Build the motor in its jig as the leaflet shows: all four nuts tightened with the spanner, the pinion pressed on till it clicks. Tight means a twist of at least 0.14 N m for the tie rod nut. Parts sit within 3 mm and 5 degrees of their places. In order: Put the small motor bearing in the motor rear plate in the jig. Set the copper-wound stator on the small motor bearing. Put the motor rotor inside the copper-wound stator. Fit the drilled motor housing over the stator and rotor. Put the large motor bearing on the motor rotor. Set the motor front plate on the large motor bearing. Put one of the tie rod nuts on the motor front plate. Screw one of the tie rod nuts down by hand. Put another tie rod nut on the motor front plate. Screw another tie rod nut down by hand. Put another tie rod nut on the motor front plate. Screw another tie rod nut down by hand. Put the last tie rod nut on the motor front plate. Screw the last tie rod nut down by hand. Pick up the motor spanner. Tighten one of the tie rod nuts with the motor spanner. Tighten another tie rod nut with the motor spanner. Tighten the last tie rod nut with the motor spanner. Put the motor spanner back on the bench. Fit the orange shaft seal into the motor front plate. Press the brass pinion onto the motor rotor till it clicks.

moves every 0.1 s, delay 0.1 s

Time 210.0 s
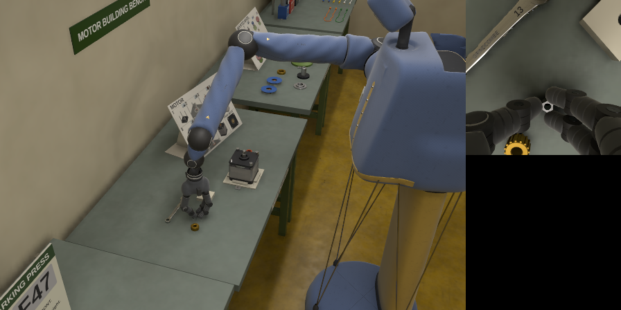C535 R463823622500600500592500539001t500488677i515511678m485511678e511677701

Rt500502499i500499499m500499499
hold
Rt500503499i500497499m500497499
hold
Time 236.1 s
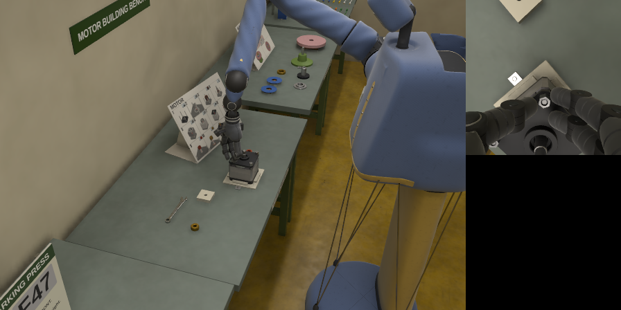C535 R499796682500600500454500589013t500482676i515517678m485517678e532636757

R501499498500502500500t500501501i500497500m500498500
R501499498500507500500t500504501i500494500m500495500e498514510
R501499498500522500500e497524518
R501500499500538500500t500506500i500494500m500495500
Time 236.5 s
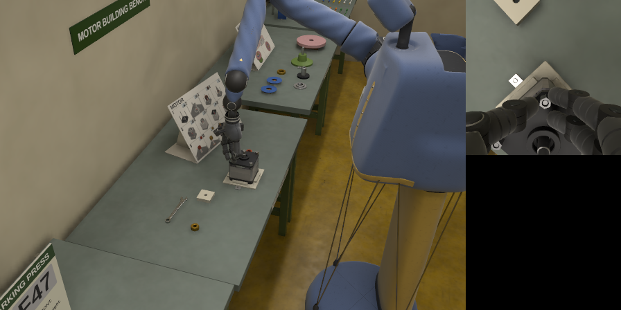C535 R499796682500600500462500592008t500484677i515514678m485514678e531638758

R501499498500547500500t500503499i500499499m500495500
R501499497501549500500t500501499m500495500
R501499497501549500500t500504499i500497499m500499500e497516507
R500499497500549500500t500507498i500494499m500499499
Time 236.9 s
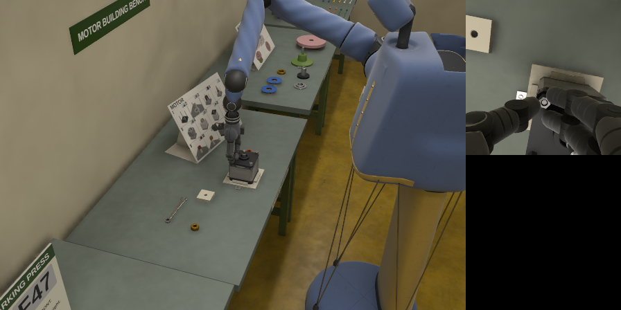C535 R499796681500600500528500596003t500485677i515513678m485509678e530646764

R500499498500549500500t500509497i500492498m500497498e498515508
R499500499500549500500t500509496i500491497
R499500498500549500500e498515507
R499500499500549500500
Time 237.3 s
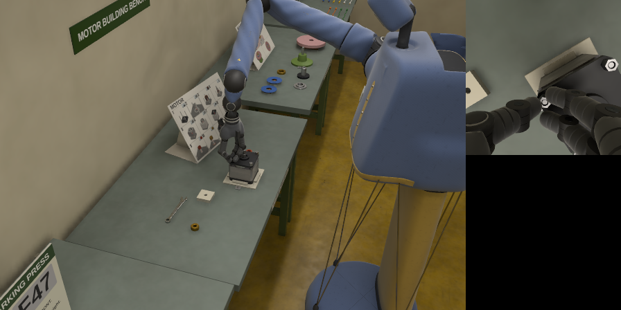C535 R498796681500600500585500552000t500487677i515512679m485506676e530652768

R499499499500549500500
R500499499500549499500e500514509
R500500500500550499500
R500500500500550500500
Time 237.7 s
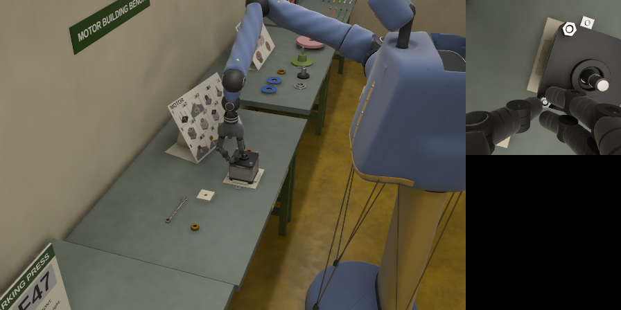C535 R497796681500600500598500482000t500487676i515512679m485506676e530658771

R500500500500548500500t500504498i500494497m500502500e500514507
R501500500500546500500
R501500500500544500500e500504502
R500500500500545500500
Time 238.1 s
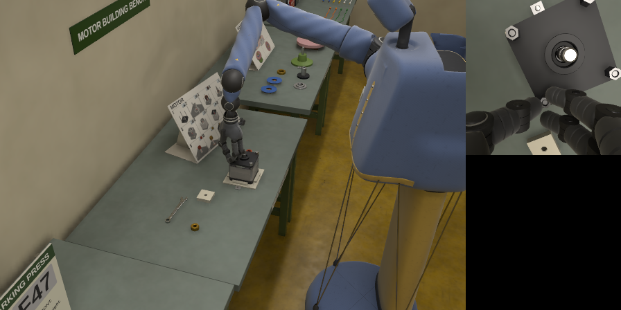C535 R497796681500600500569500428000t500487676i515512678m485507676e530663773

R501499500500548500500e501507506
R501499500499549500500
R501499500500549500500
R501499500500549499500e500514505
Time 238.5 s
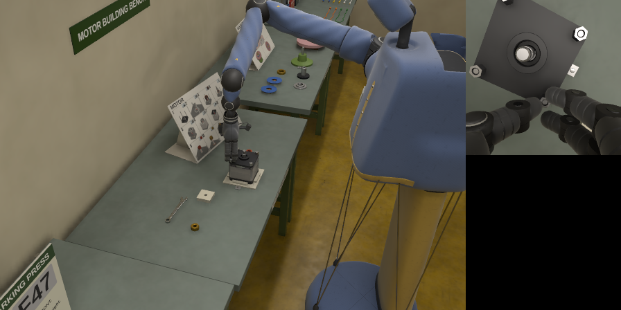C535 R497796682500600500498500400000t500487676i515512678m485508676e530666775

R501500500500550500500
R502499500500550500500e501513506
R502499500500550500500
R502500500500549500500e501512505
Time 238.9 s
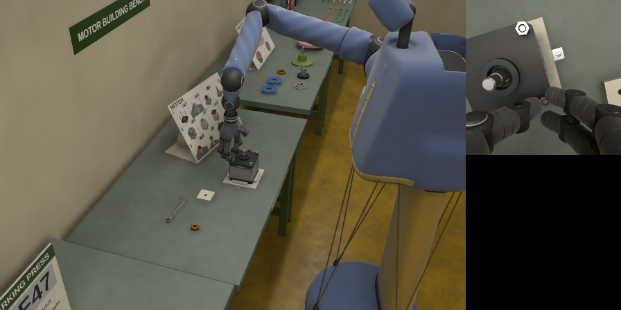C535 R497796683500600500431500428000t500487676i515510677m485508676e530671777

R502500499500543500500t500504499i500496499
R501500499500525500500t500505499i500497500
hold
hold
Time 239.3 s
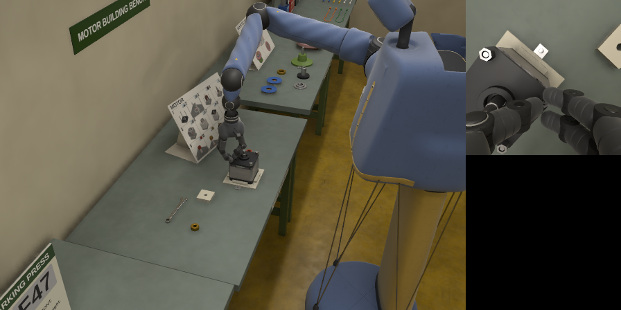C535 R498796683500600500405500469000t500488676i515509677m485508676e530675779

R500501500500500501500
hold
hold
R501499499500500500500
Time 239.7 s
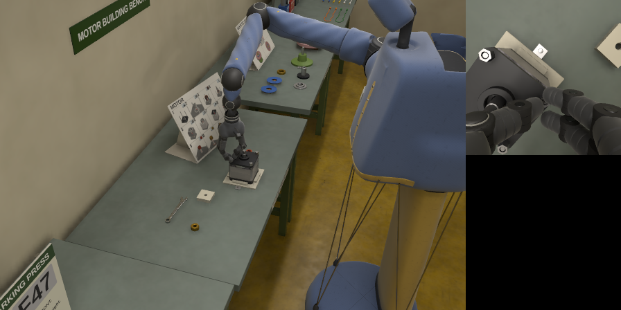C535 R498796683500600500405500470000t500489676i515509677m485508676e531675779

hold
hold
hold
R501499499500500500500
hold
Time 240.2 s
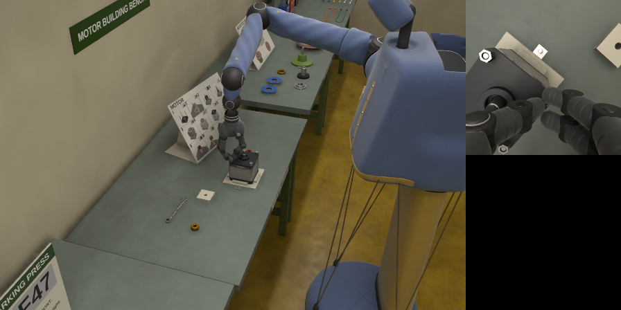C535 R498795683500600499404500470000t500490676i515508677m485508676e531675779

Ri500498499m500499500
Rt500503499i500497499
R501499499500500500500t500504499m500498500
Rt500504498i500496498m500497499
Rt500504498i500495498
Rt500504498m500497499
hold
Rt500502499i500497499m500499500
Rt500496501i500503500m500504501
Rt500490502i500508501m500509502
Rt500489502i500510501m500510501
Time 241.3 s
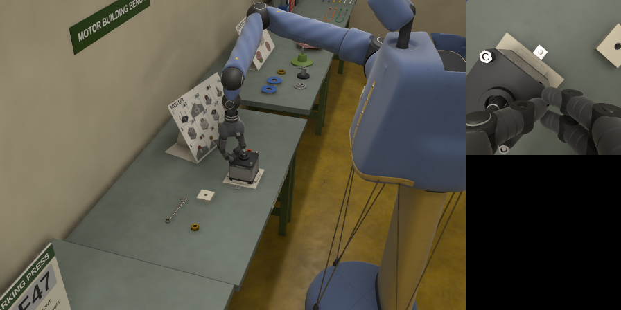C535 R498795682500600499404500471000t500493675i515507677m485507677e531675780

Rt500490502
Rt500496500
Rt500499500
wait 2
R500500499501499500500t500501500i500499500e499497498
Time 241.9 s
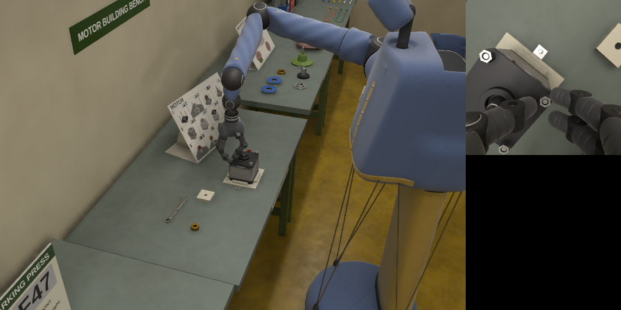C535 R498795683500600499404500471013t500481677i515517678m485517678e531675780

R499499499501498500500m500499500e499489496
R500490499e502477497
R501479499e504475498
R502473499
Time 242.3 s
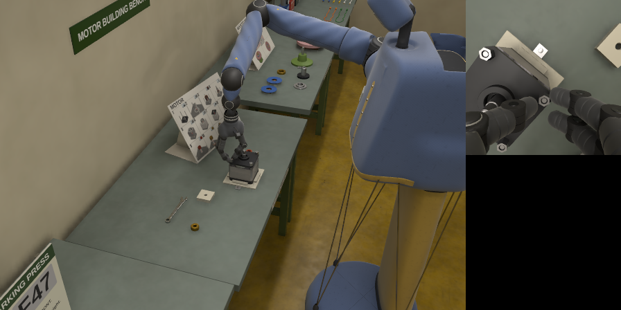C535 R498794683500600500405500469012t500482677i515516678m485517678e531670778

R501475499
R500484499
hold
hold
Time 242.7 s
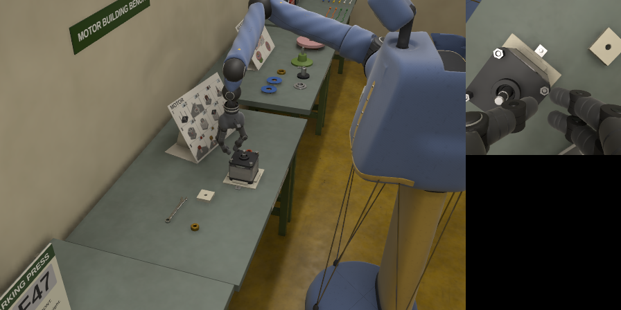C535 R498785683500600500405500469012t500482676i515516678m485516678e533663778

hold
Rt500499500i500501500m500501500
Rt500489504i500511504m500511504
Rt500465508i500526506m500532508
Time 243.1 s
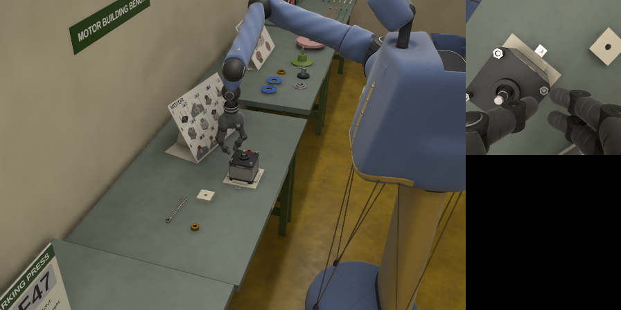C535 R498785683500600500405500469012t500482677i515516678m485516678e532663778

Rt500446505i500556504m500552505
Rt500448499i500558498m500550500
Rt500461493i500536496m500532496
Rt500478493i500523493m500526493
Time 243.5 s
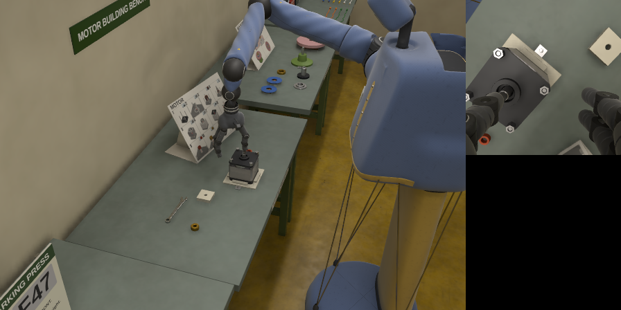C535 R498785683500600500405500469113t500431684i515567685m485565685e532663778

Ri500512496
hold
R500499498500499501500t500502499i500498499m500499498
R496498495500493501500t500511500i500489500m500489500
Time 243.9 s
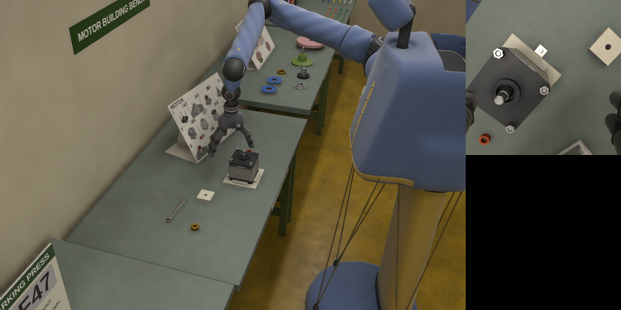C535 R498785683500600500405500469152t500409677i515589678m485589679e532663778

R490498490500486500500t500513500i500489500m500489500
R482504482500476500500t500511500i500489500m500489500
R475512476500467501500t500507499i500490499m500490499e485497470
R470517472500460501500t500505499i500490499m500490499e483492461
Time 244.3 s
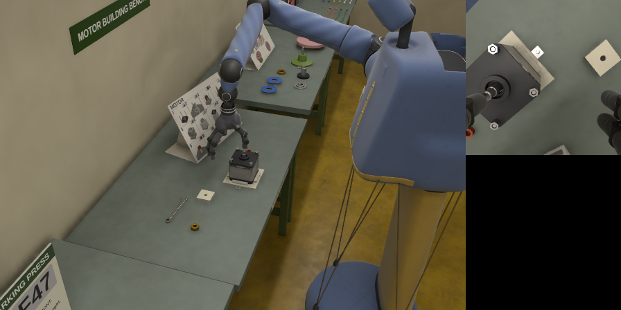C535 R493786679500600499413500450131t500423677i515577679m485577679e530663774

R467517470500457501500t500505500i500489500m500489500e483495460
R466518470500455501500t500507500i500488500m500488500e483502460
R465519470499454502500t500508500i500488500m500488500e484504459
R465519470499454502500t500508500i500488500m500488500e485505457
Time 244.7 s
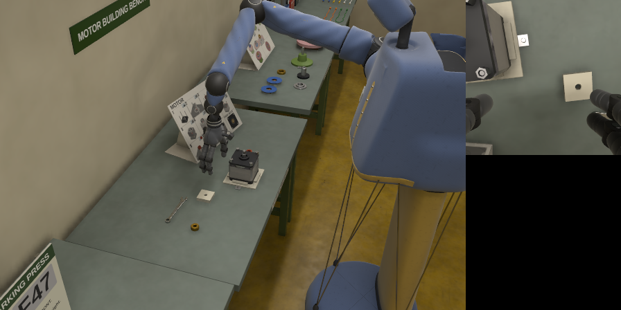C535 R479794667501600499459500409110t500430677i515563678m485563678e522661755

R465519469499454501500t500508500i500488500m500488500e485507453
R465519469499454501500t500509500i500488495m500488495e487506451
R465520469499454501500t500509500i500488490m500488490e489506449
R468519471499457501500t500510500i500487483m500487483e491508449
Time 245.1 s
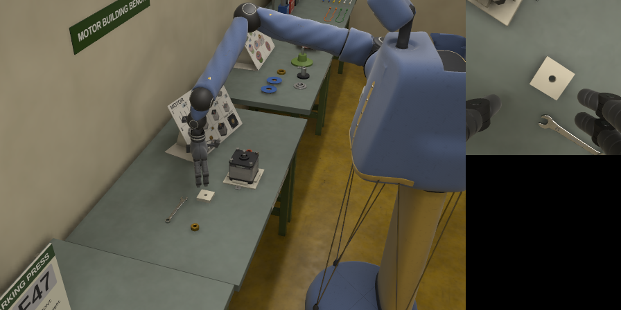C535 R463803654502600498527498404085t500440677i515547677m485547677e516662735

R470517473499460501500t500509499i500489487m500489487
R473514477499465502500t500512492i500490493m500489493e493519461
R477513479500469502500t500512487i500490498m500490498e493530472
R482514483500475501500t500512484i500494499m500494499e494535480
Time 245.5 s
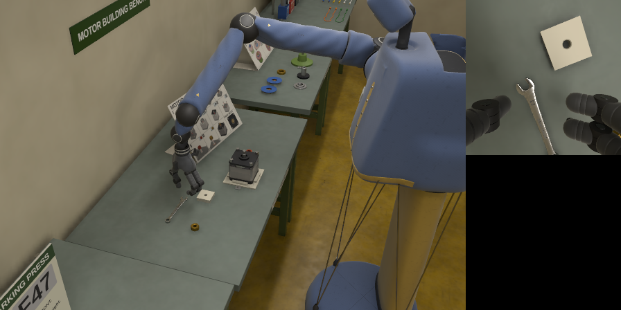C535 R450811643503600498576496435056t500453674i515532661m485532661e513666714

R486516487500480501500t500511489i500494499m500494499e495534483
R491516492500488501500t500509495i500495500m500495500e496533489
R496514495500495501500t500507499
R500511498t500505500i500498500m500498500
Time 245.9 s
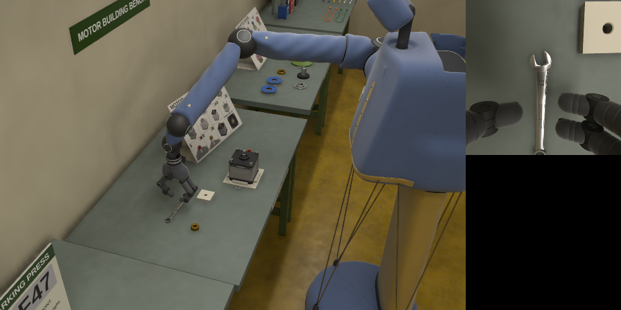C535 R443817637503600499592496461033t500468659i515523660m485523660e511679708

Rt500507500
Rt500503499i500499499
Rt500501500i500500501
Ri500499500
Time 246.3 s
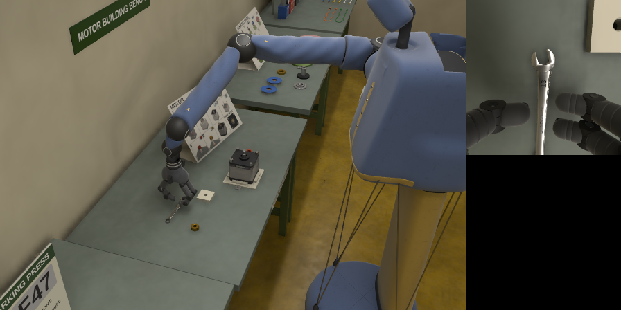C535 R443821637503600499593497462024t500475659i515522660m485521660e510682707

R501503499t500500501i500501500
R501509498t500502500
R501513498
R501513499500501500500
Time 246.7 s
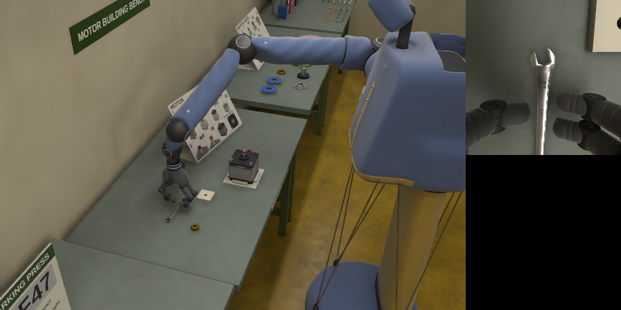C535 R443823637503600499593497462023t500476659i515522660m485521660e510684707

R501510499
R501508499i500499500
R501504499
hold
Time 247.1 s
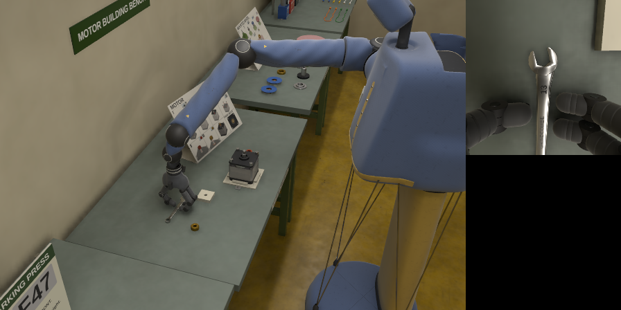C535 R443828637503600499592496461022t500477658i515522660m485521660e510687706

hold
R501498500t500501500i500499500m500499500
Rt500504500i500495500m500495500
Rt500505500
R501498499i500495500m500495500
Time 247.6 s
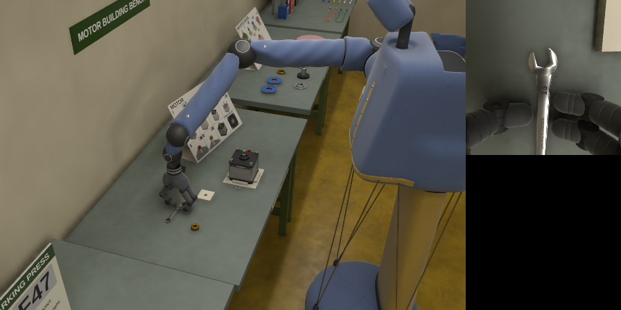C535 R443828637503600499592497461017t500479658i515519660m485519660e510688706

Rt500503500i500495500m500495500
Rt500503500i500495500m500495500
Rt500503500i500495500m500495500
Rt500504500i500495500m500495500
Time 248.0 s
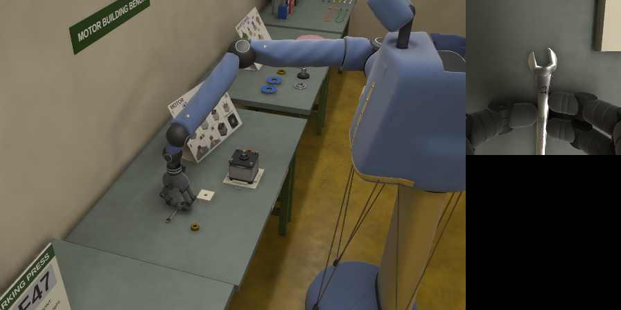C535 R443828637503600499592497461007t500483658i515513660m485513660e510687706

Rt500501499i500499499m500499499
Rt500505496i500496497m500496497
Rt500509494i500493495m500493495
Rt500510494i500492495m500492495
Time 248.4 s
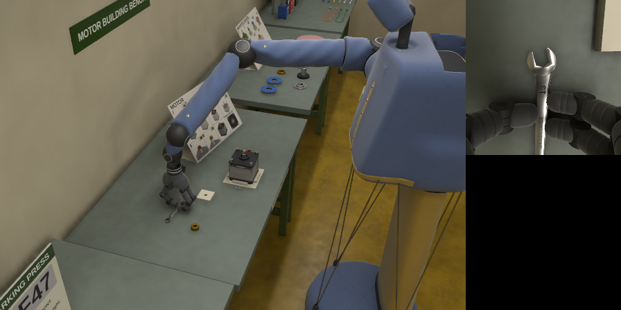C535 R443828637503600499592497461006t500483658i515512660m485512660e510687706

R501498499t500511494i500491495m500491495
R502493500
R504486501500499500500
R510481504500498501500
R516480507500497501500
